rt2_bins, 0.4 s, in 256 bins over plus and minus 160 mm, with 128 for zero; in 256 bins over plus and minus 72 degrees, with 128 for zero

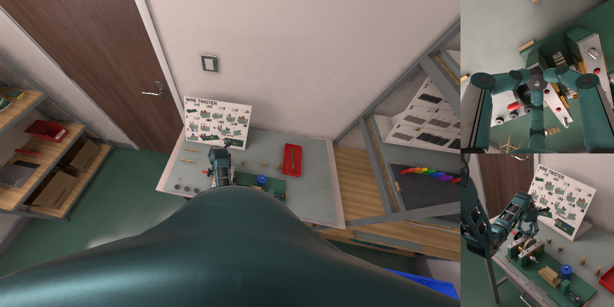R 472 96 121, 0 0 -100, -92 -40 0, 21, tips 0 -19 150, 16 9 151, -17 10 151. Base. Camera 98 5 919, 50 3 -87, 7 -100 0

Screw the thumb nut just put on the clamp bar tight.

0 129 128 128 128 128 128 207 128 113 135 148 138 139 108 140 139 128 128 128
